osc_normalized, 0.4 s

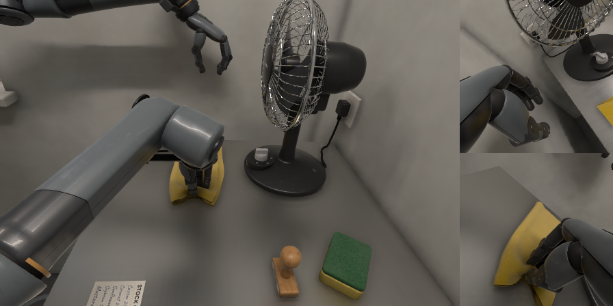R 489 -330 22, 5 4 -100, 72 69 6, 3, tips 16 32 124, 24 51 125, 6 53 126, -13 48 121. L 710 -158 202, 1 0 -100, -70 71 -1, 30, tips 17 -24 123, 26 -70 125, 6 -70 124, -15 -70 121. Camera 192 -670 403, 65 53 -55, 66 -75 6

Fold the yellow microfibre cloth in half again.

[0.016, 0.018, 0.127, 0.000, 0.000, 0.000, 1.00, 0.019, 0.073, -0.057, -0.007, -0.043, -0.027, 0.000, -0.028, -0.018, 0.000, 0.000, 0.000, 0.000, 0.000, 0.000, 0.000, 0.000, 0.000, 0.37, 0.000, 0.000, 0.000, 0.000, 0.000, 0.000, 0.000, 0.000, 0.000, 0.000, 0.000, 0.000]
